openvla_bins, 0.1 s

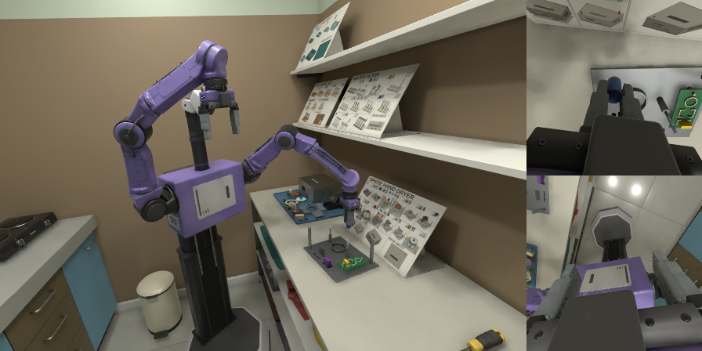R -126 -132 737, 9 95 30, -71 27 -65, 94. L 400 214 1118, 7 95 30, 15 29 -95, 18. Base. Camera 682, -8 -95 -30

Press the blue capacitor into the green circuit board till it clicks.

128 128 128 128 128 128 255 126 132 111 129 130 128 1 128 128 128
